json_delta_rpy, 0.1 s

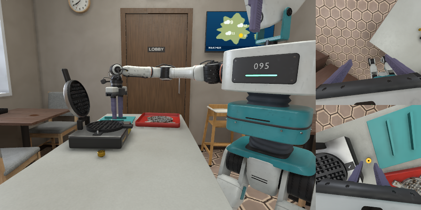R 347 -652 74, 0 0 -100, -93 -37 0, 42. L 475 157 387, 0 0 -100, 0 -100 0, 128. Base. Camera 829 217 290, -67 -73 -15, -74 67 1

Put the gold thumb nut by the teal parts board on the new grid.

{"right": {"position": {"x": -0.4, "y": 0.2, "z": -7.4}, "rotation": {"roll": 0.0, "pitch": 0.1, "yaw": 6.6}}}
